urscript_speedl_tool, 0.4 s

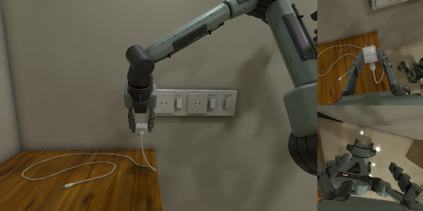R 573 -61 583, 0 100 0, 100 0 8, 116. L -52 176 543, -4 82 57, 100 0 7, 38. Camera 335, 0 19 98, 100 -2 0

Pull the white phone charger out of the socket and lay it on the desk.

speedl(in_tool([0.000, 0.000, 0.000, 0.00, 0.00, 0.00]), a=5) # right
rq_move(0) # right
speedl(in_tool([-0.160, -0.088, 0.132, 0.00, 0.00, 0.00]), a=5) # left
rq_move(211) # left
